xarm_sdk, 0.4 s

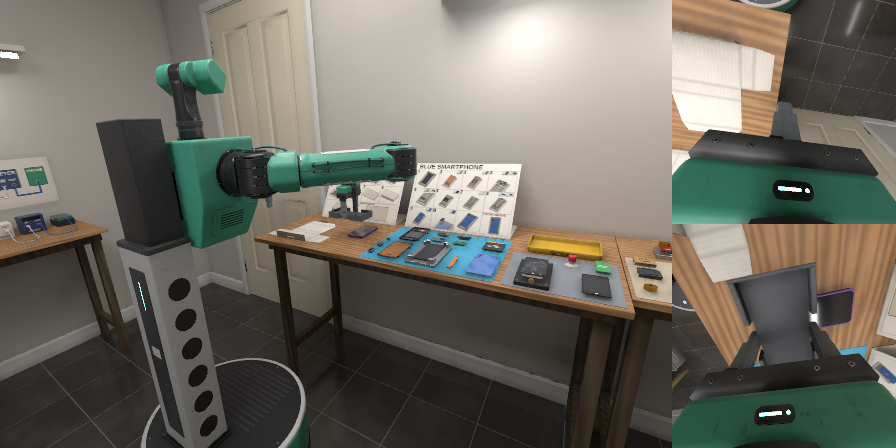R 562 -220 106, 3 0 -100, 100 -1 3, 71. L 502 189 122, 0 0 -100, 1 100 0, 0. Base. Camera -536 -947 449, 77 57 -28, 57 -82 -7
right.set_servo_cartesian([561.9, -220.0, 105.8, 178.5, -0.3, 89.7])
right.set_gripper_position(552)
left.set_servo_cartesian([502.0, 188.8, 122.1, -180.0, 0.0, 179.6])
left.set_gripper_position(0)
base.move(0.0, 0.0, 0.0)

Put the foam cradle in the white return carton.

right.set_servo_cartesian([554.5, -202.7, 104.5, 178.5, -0.3, 89.7])
right.set_gripper_position(533)
left.set_servo_cartesian([501.8, 189.0, 122.2, -180.0, 0.0, 179.6])
left.set_gripper_position(3)
base.move(0.1, -0.3, 0.0)
